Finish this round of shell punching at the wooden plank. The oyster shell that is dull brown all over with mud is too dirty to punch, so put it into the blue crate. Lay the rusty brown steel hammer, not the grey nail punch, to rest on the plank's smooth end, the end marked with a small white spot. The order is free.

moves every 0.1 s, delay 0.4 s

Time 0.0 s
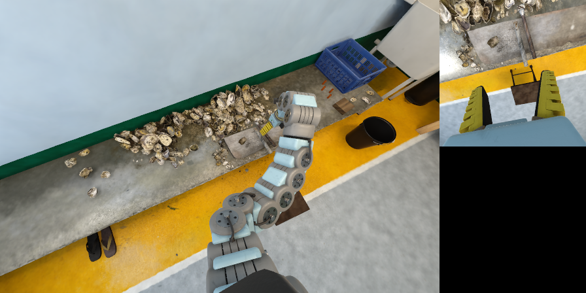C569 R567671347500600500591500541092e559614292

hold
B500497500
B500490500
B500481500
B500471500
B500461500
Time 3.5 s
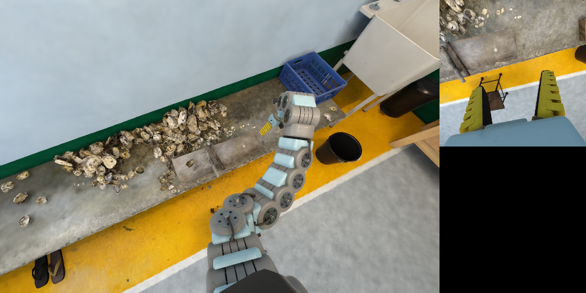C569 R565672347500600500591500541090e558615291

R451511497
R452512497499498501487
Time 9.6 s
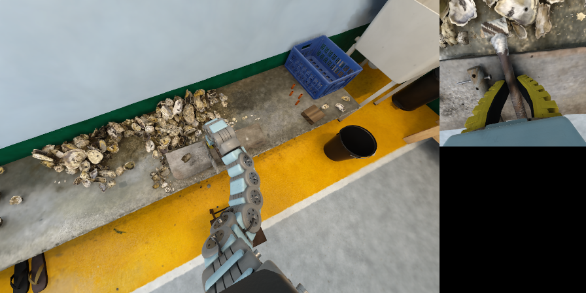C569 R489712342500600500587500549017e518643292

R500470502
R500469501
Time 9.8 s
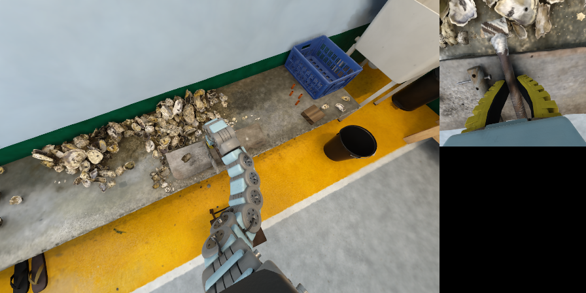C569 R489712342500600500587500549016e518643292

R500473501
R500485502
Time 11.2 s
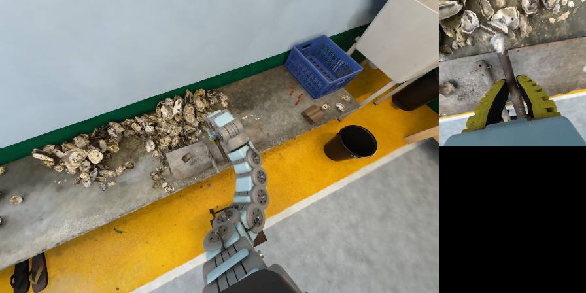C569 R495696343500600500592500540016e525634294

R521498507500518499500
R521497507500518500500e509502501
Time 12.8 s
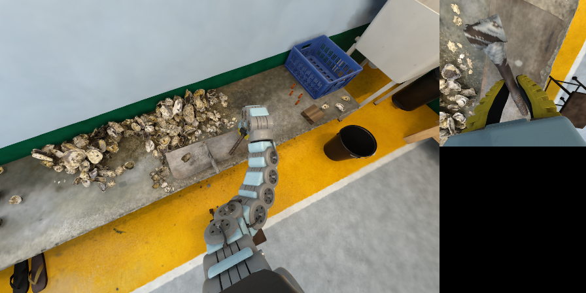C569 R536700352499600499574500433015e539633296

R499505502501500500535
R500503502
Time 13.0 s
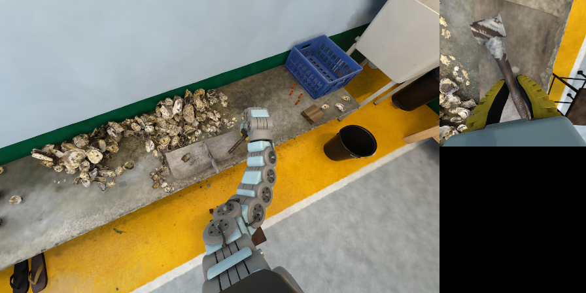C569 R538706353500600499566499425016e538635297

hold
hold
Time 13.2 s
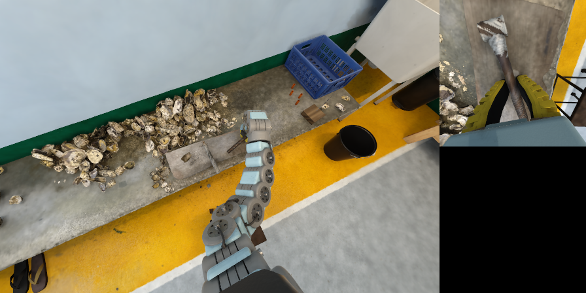C569 R538710352500600499564499424016e537637297

hold
hold
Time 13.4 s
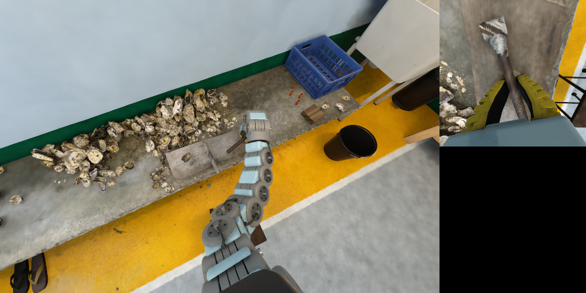C569 R537711353499600499564500423020e536638297

R501486500
R499471500
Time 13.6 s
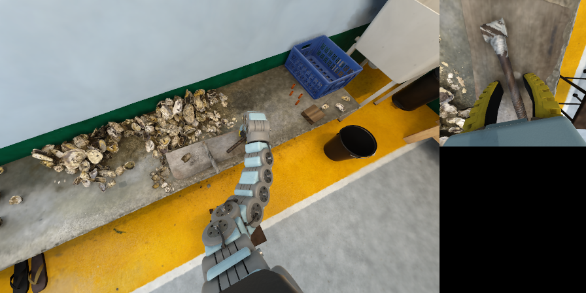C569 R538711353500600500564500423044e536638296

R491461498
R478461493499499501504
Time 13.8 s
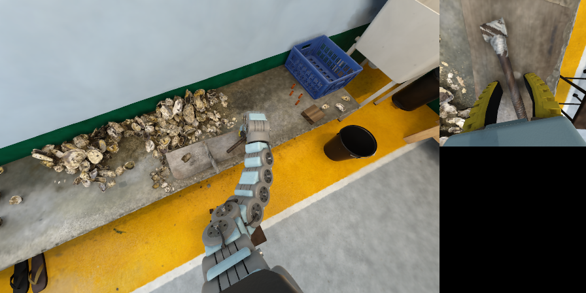C569 R538711353500600500564500423046e536638296

R465471487
R455482483498499501500
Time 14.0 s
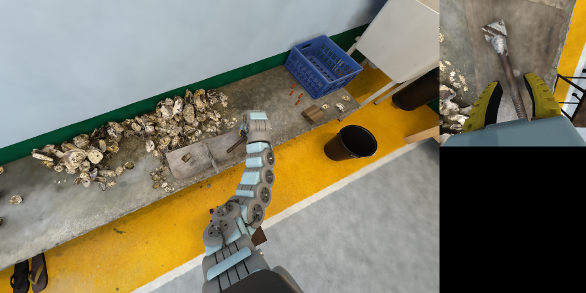C569 R538707353500600500564500423046e537637296

R450492482e487499498
R447497483499498501505e482501499
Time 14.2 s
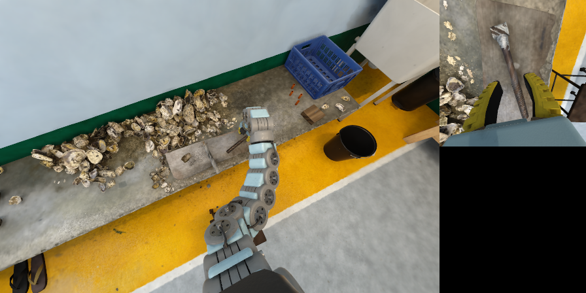C569 R535698352500600501565500424046e540633295

R446500483
R447502482498499501500
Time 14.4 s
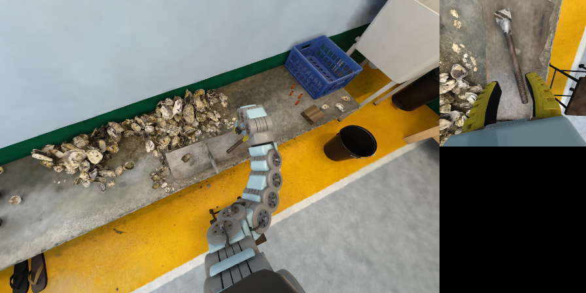C569 R526693349500600501565500424051e541631293

R446502482499498501500e474502502
R447502482499498501507e474500502
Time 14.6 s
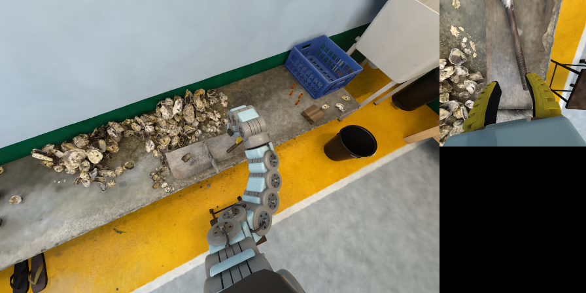C569 R515691345500600500566500425055e538630292

R448501481e471503502
R447500482500499501500e469500503
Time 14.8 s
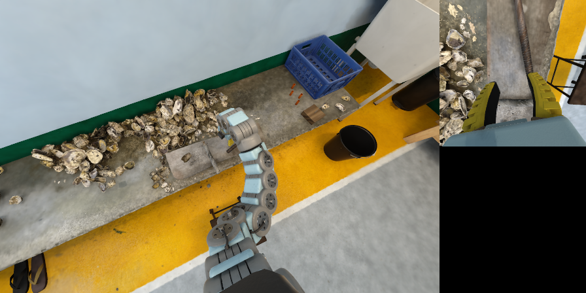C569 R504691341500600500567500425057e534632292

R447500483500498501500e468498503
R449499483
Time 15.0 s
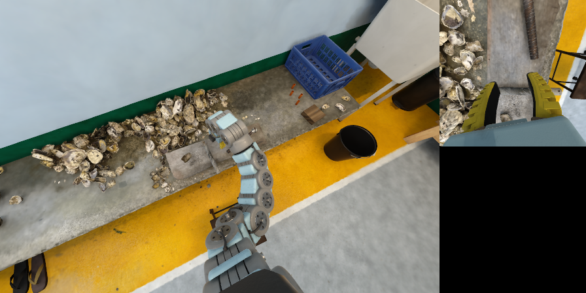C569 R492692337500600500568500426061e528632292

R452499483500499500500e465501502
R454500484e467497501
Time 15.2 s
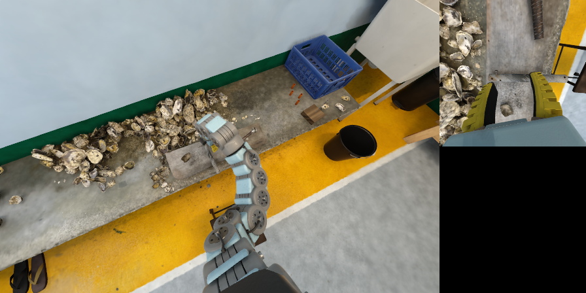C569 R481692333500600500568500427064e522633292

R461499486500499501500e471498501
R470499489500499501500
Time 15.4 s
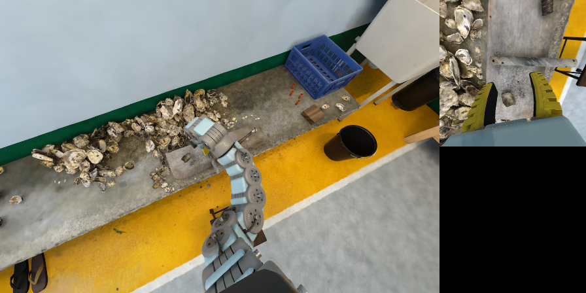C569 R469693329500600499569500428064e515633293

R485500494
R495500498
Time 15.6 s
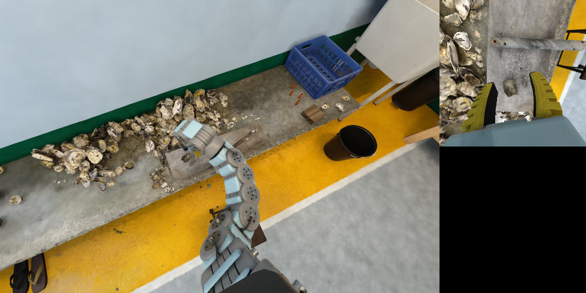C569 R459692325500600499570499428064e507633293

hold
hold
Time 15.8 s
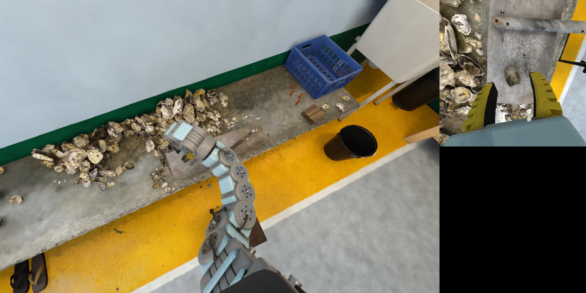C569 R450692322500600499570500429064e500632293

R499514499500501500500
R498529498
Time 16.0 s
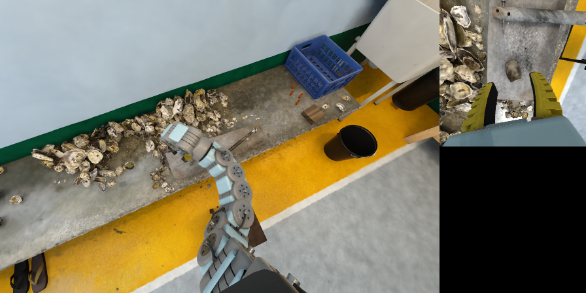C569 R448692321500600499570500429064e497633293

R499535497500502500500
R500533497
